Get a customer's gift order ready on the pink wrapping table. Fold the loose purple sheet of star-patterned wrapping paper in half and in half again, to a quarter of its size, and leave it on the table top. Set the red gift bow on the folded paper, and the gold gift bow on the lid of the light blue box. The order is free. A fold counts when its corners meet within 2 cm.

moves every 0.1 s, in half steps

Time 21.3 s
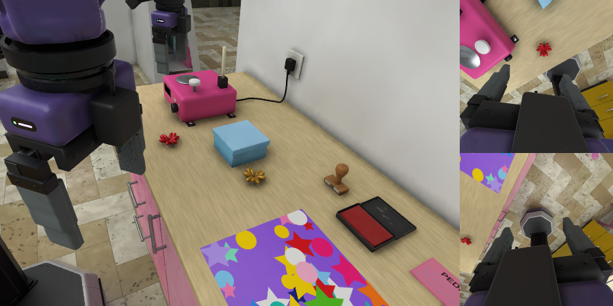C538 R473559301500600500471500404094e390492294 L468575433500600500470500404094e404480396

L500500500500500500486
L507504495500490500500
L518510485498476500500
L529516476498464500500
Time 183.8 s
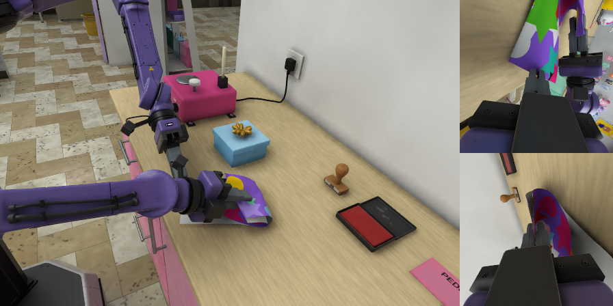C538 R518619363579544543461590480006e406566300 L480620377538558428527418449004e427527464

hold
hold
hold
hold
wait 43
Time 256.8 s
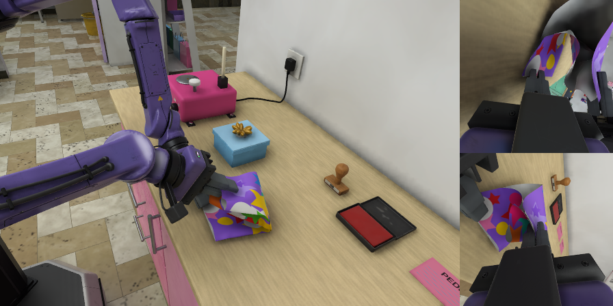C538 R510608357580553528551415516006e404566286 L495628364552557437536418456003e443520424

R517530510505498481500
R513532508506498483500
R507534507506500485500
R503536506505500489500
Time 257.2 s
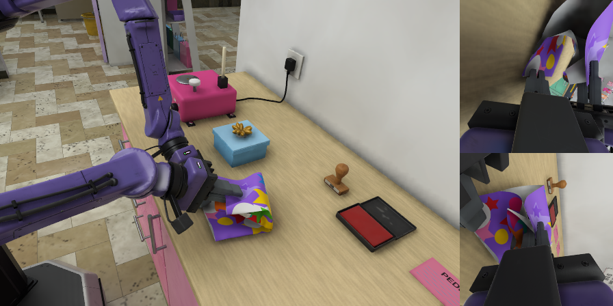C538 R512613359584544530542410514006e402573290 L495628364552557437536418456003e443520424

R494534503503500492500
R488532500
R479528497501500496500
R475526493
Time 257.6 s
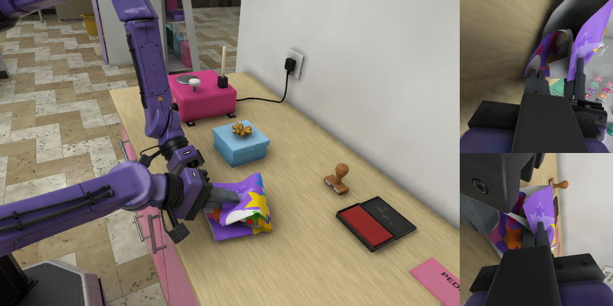C538 R511618359586541530539409513006e400578290 L495628364552557437536418456003e443521424

R472524490
R470520490
hold
R487508496
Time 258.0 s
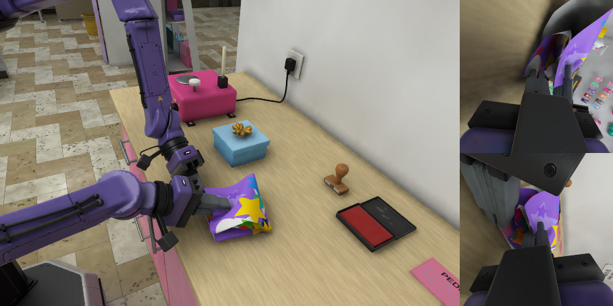C538 R506621357587540530538408513006e397582287 L495628364552557437536418456003e443521424

hold
R498502500
hold
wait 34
R506478501497500508500
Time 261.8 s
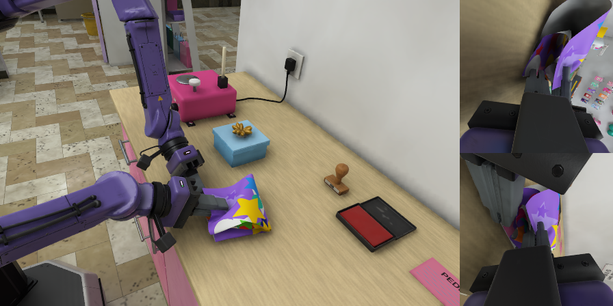C538 R506621357586540531538408513006e397582286 L495628364552557437536418456003e443520424

R512454500496500515500
R517432504493500521500
R519428503493500523500
R519426505491500525500
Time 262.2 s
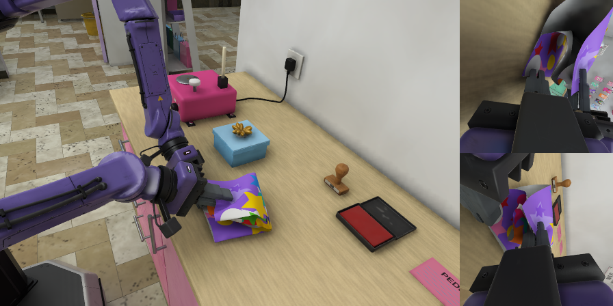C538 R508613358583548529546412515006e402572285 L495628364552557437536418456003e443520424

R521428503490500528500
R521426505490500530500
R521428507490500532500
R528430510492500527500
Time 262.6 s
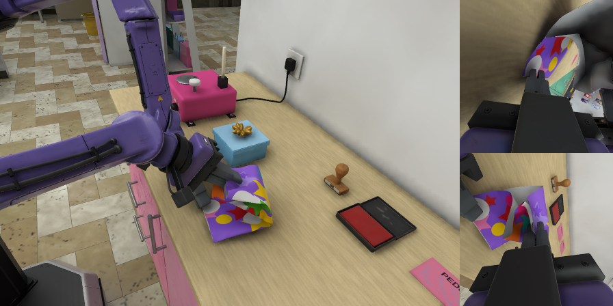C538 R511601358574562526559421520006e407559289 L495628364552557437536418456003e443520424

R536436515493500523500
R547448518496500515500
R555458519497500508500
R545476516499500504500
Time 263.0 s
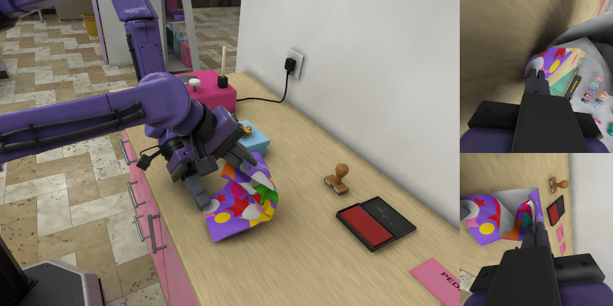C538 R518592361567570524567429522006e409551304 L495628364552557437536418456003e443520424

hold
R510498503
hold
hold
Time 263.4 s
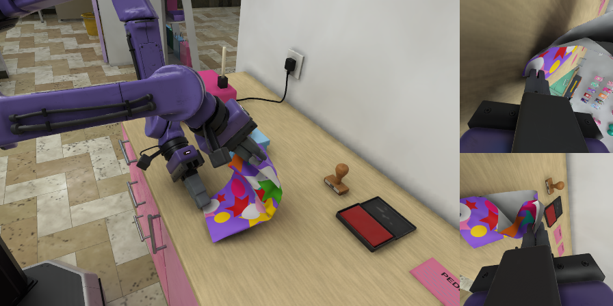C538 R521590362566571524567429522006e408549314 L495628364552557436536418456003e443521424

hold
hold
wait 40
R491512495501496496500
R483526490503492490500
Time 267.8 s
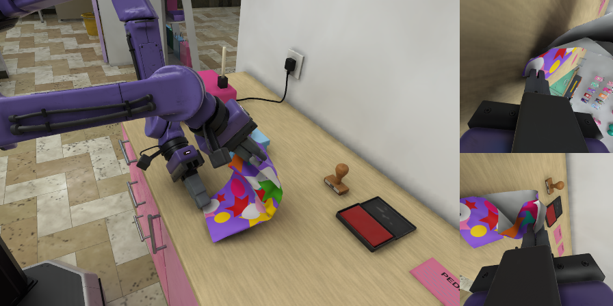C538 R521590362567571524567429522006e409549313 L495628364552557436536418456003e443520424

R473540483504490487500
R469548482506490485500
R469548482508490487500
R472548486506490485500
